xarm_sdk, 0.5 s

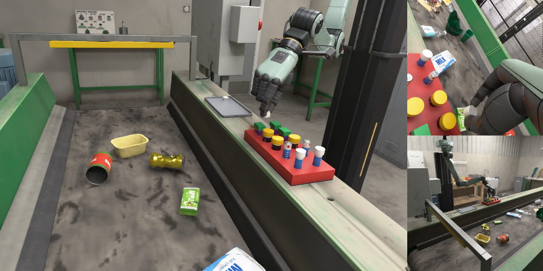R 585 370 325, 12 -10 -99, 84 55 4, 7, tips 19 38 148, 21 75 150, 8 54 76, -14 52 67. Base. Camera 997 1055 590, -29 -86 -41, -95 30 5
arm.set_servo_cartesian([585.0, 370.2, 325.2, 177.7, 8.6, 122.9])
arm.set_gripper_position(53)
arm.move_thumb(18.7, 38.0, 148.2)
arm.move_index(21.1, 75.0, 149.8)
arm.move_middle(8.2, 53.7, 75.6)
arm.move_ring(-13.9, 52.0, 67.1)
base.move(0.0, 0.0, 0.0)

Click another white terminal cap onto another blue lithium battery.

arm.set_servo_cartesian([579.1, 457.2, 316.1, 178.2, 8.2, 124.0])
arm.set_gripper_position(0)
arm.move_thumb(20.2, 53.0, 144.2)
arm.move_index(23.1, 60.1, 144.9)
arm.move_middle(8.2, 53.7, 76.4)
arm.move_ring(-13.8, 52.1, 67.1)
base.move(-0.2, 0.0, 0.0)
